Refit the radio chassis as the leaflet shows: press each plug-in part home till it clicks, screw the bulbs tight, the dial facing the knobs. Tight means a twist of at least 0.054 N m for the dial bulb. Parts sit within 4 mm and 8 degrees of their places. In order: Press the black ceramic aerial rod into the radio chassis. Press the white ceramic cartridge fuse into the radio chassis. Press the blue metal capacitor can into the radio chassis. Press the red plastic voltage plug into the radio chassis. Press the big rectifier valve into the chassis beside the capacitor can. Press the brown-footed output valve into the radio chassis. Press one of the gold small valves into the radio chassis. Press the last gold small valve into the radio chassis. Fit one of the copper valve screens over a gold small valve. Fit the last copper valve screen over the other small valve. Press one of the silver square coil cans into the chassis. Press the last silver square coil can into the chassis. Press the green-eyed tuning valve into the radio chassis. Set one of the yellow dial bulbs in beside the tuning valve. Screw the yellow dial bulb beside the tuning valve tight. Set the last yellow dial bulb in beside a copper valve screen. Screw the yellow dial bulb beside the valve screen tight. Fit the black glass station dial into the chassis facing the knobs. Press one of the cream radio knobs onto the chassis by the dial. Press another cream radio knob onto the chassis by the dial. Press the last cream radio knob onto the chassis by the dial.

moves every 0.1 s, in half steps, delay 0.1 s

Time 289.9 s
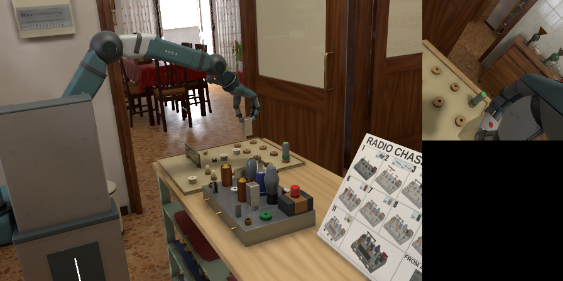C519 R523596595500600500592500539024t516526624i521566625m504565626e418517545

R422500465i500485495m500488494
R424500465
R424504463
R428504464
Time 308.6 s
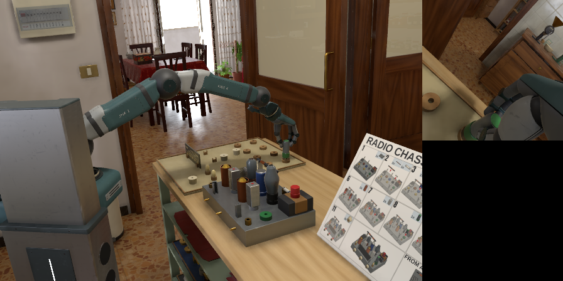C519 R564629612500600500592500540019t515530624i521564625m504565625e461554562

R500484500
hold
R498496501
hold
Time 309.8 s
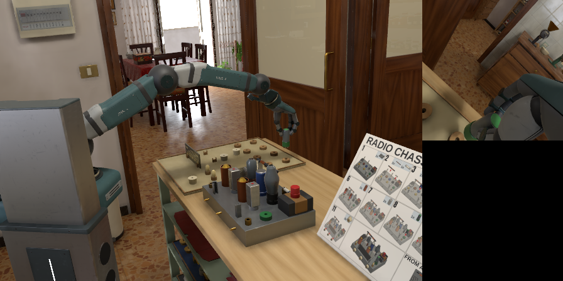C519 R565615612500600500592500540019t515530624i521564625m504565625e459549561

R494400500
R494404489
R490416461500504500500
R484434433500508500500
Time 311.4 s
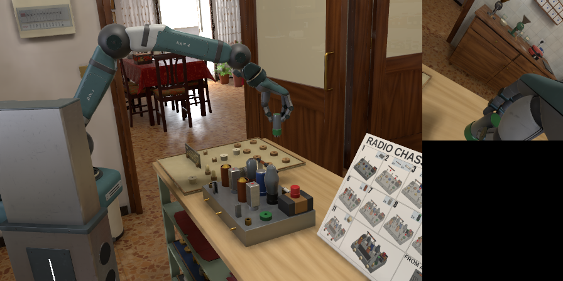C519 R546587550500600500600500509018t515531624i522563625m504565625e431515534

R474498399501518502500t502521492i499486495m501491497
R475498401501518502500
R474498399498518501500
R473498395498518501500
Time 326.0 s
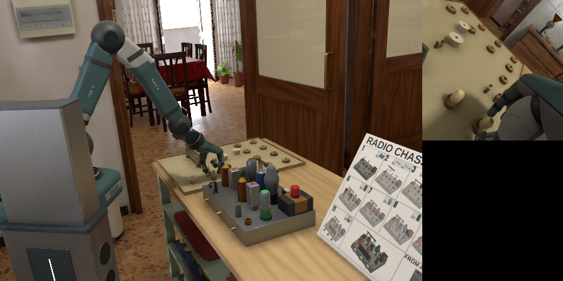C519 R493642581500600500591500541012t515527624i515565625m506544575e426514547

Rt500504500i500496500
hold
Rt500503500i500496500
Rt500503500i500496500
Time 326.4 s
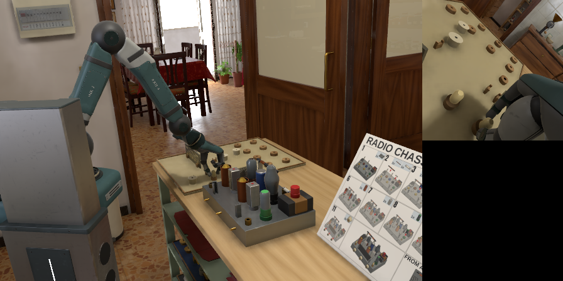C519 R493642582500600500591500541006t515531624i516561625m506544575e426514547

Rt500503500i500496500
Rt500504500
Rt500502499m500500499
Rt500506498i501493498m500500497
Rt501508498i502491497
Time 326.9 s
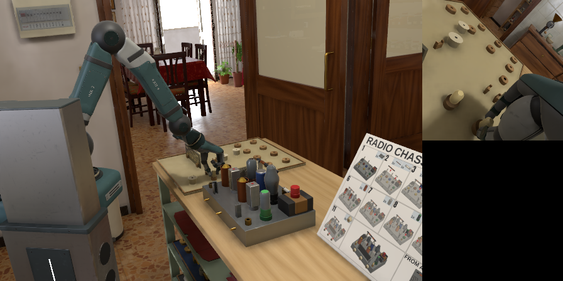C519 R493642582500600500591500541004t515533624i516560626m506544574e426514547

Rm500500497
Rt501509498i502491497m500500497
Rm500500497
Ri501492497m500500497
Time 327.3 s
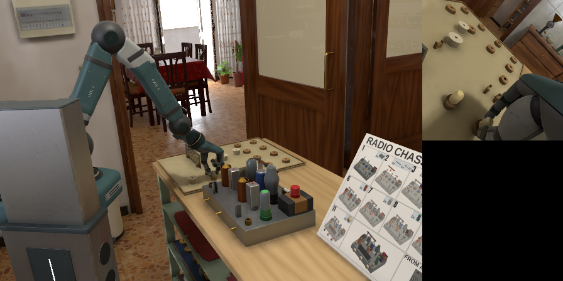C519 R493642582500600500591500541003t515533624i517558625m506544570e426514547

hold
Rm500500497
hold
R500496500m500500497
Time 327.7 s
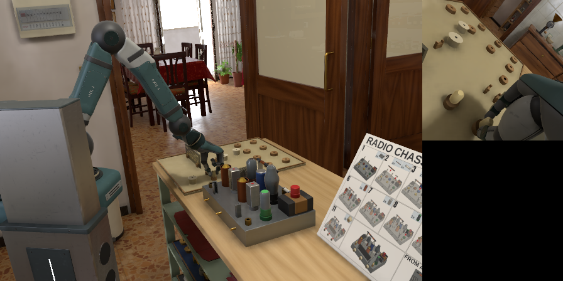C519 R493642581500600500591500541003t515533624i516558625m506544567e426514547

R500490500
R500484500m500500497
R500482500
R500482500
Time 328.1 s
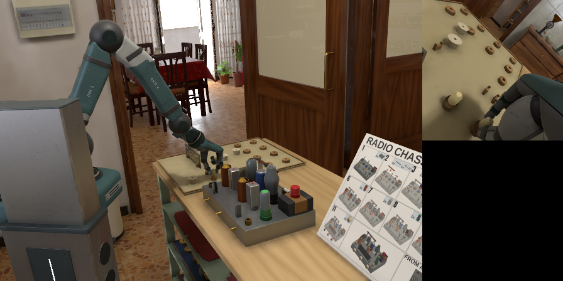C519 R493639581500600500591500541003t515533624i516558625m506544564e424513546

R498482501
R498486501
hold
hold
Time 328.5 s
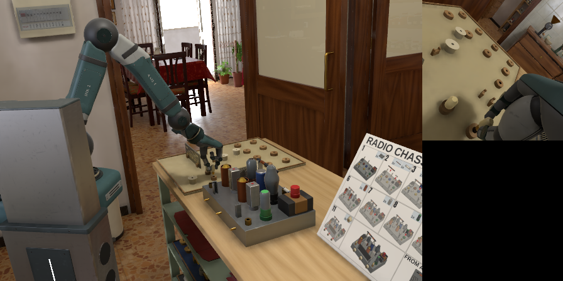C519 R493636582500600500591500541003t515533624i516558625m506544563e421512545

hold
R502488499
R502472499
R499456498
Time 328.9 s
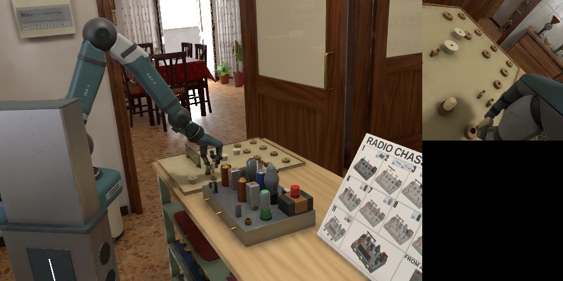C519 R493633581500600500591500541003t515533624i516558625m506544563e419511544

R499444498
R499428498
R500418494
R505418479500506500500
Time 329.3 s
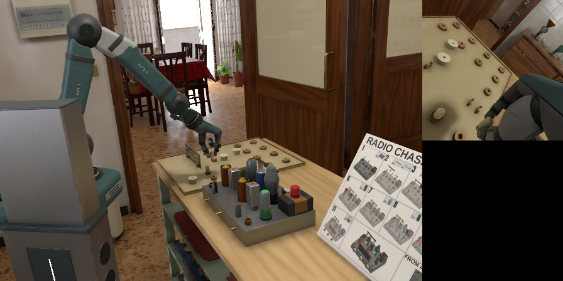C519 R493619581501600500591499541003t515533624i516558625m506544563e408507539

R512426462499510503500
R519446442499514503500t502509497m500501500
R522466426500520500500
R521484416500522500500
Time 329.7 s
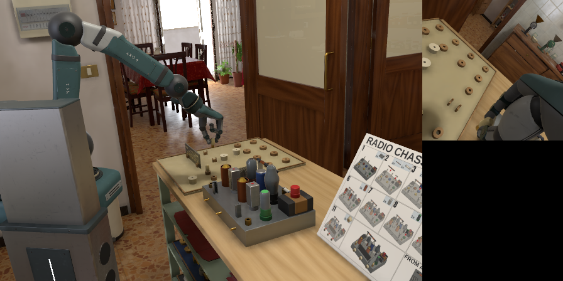C519 R496606570500600500595500531003t516534624i516559625m506545563e400505534

R521496412500522500500
R523502411498522501500
R522504409498522501500
R522502407500522500500
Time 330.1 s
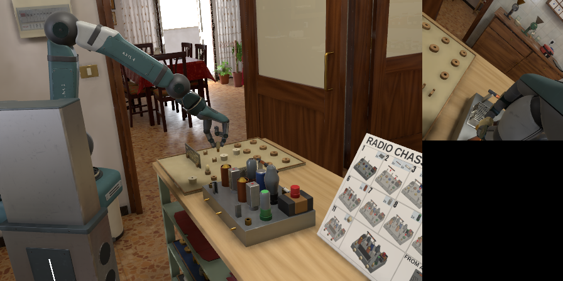C519 R501606552499600500599501515003t516534624i516559625m506545563e400505533

R521502405499522498500
R522502407497522499500
R522502407498522501500
R522500407498522501500
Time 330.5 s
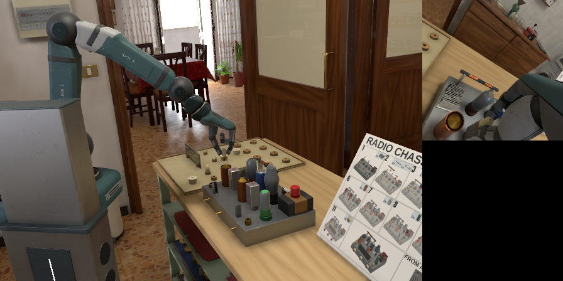C519 R505606533499600500600501498003t516534624i516559625m506545563e402506531

R520500408499520498500
R519500406497520499500
R520502403498520501500
R521502405500520500500
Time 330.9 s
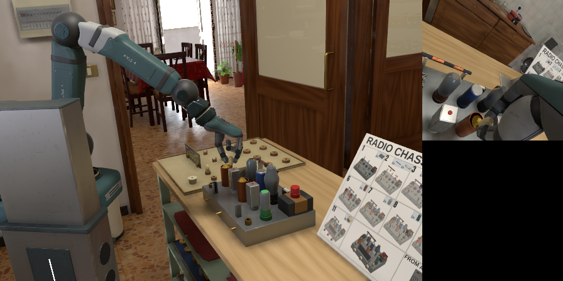C519 R510606515499600500599501483003t516534624i516559625m506545563e407507529

R519502406499520498500
R517502405497518499500
R517504407498518501500
R516508409498516501500
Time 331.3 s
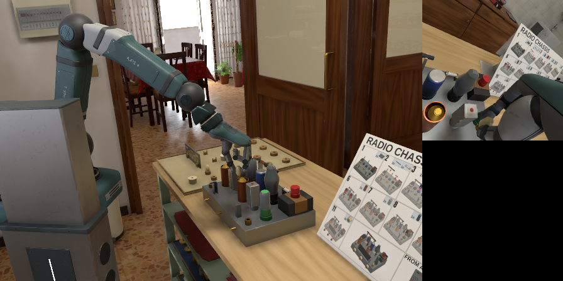C519 R514606496499600500595501469003t516534624i516559625m506545563e413508524

R516518415497514499500
R512542438499510498500
R508566463500506500500
R502572482
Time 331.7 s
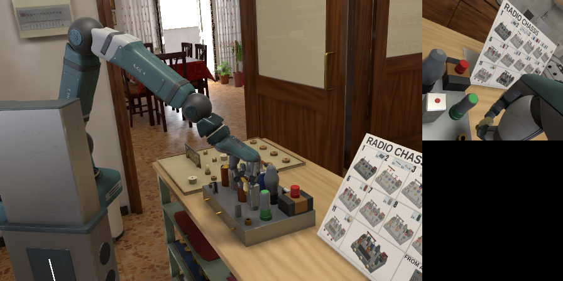C519 R517614483499600500592501462003t516534624i516559625m506545563e422512518

R498566494
R497550499499500498500
R497536499
R497520499
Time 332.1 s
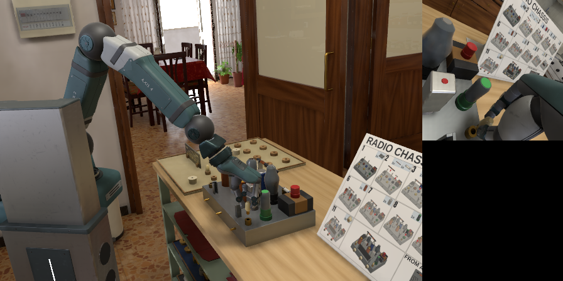C519 R517626482500600500592500461003t516534624i516559625m506545563e428515516

hold
R500500500
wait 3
R498502501
R497504499497498499500
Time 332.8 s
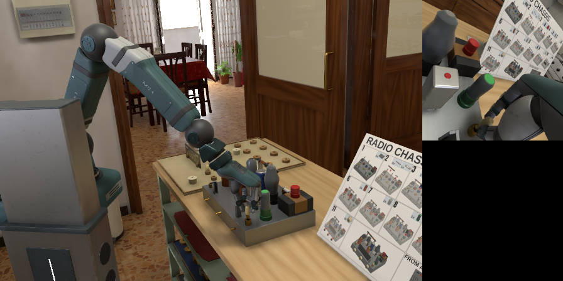C519 R517627482500600500592500461003t516534624i516559625m506545563e428515516

hold
R500502500500500500500
R500504500
R500504500
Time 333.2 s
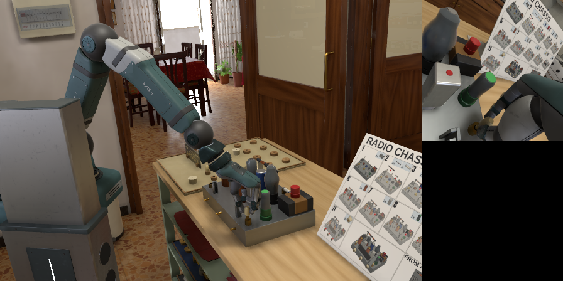C519 R516628482500600499593500462003t516534624i516559625m506545563e428515515

R500504500
hold
R500504500
hold
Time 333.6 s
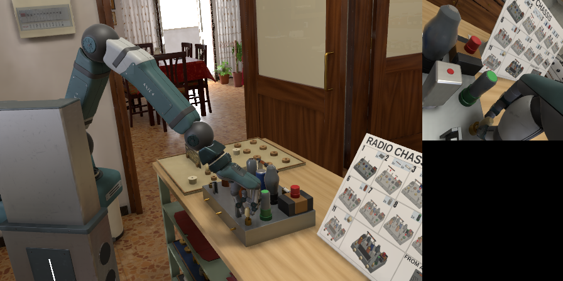C519 R516628482500600499593500462003t516534624i516559625m506545563e429516515

R499504498
R500500500
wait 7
R500500500
hold
R500502500t500508498
hold
R500502500
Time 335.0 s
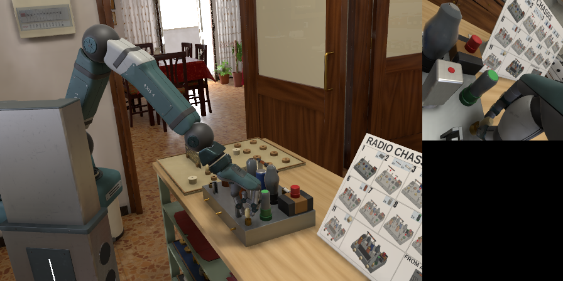C519 R516629482500600499593500462003t516533624i516558625m506545563e429516515

R500504500
hold
R500500500
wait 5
Rt501509498
Rt500502499i500498499m500500501
Rt500495500i500505500m500500502
Rt498495500i502504500m500500503
Rt494498500i506502500m500500503
Rt490502500i510498500
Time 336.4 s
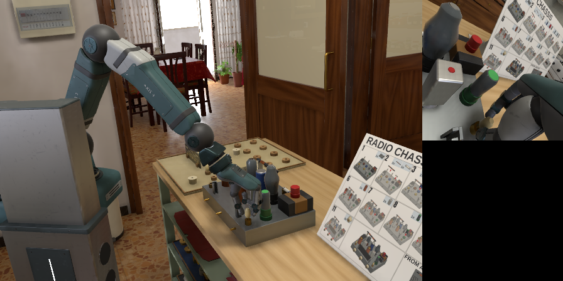C519 R516629482500600499593500462009t514529624i519562625m506545566e429516515

Rt489505500i510495500m500500502
Rt493506500i506494500
Rt500508500i500493499m500500502
Rt506509499i496491498
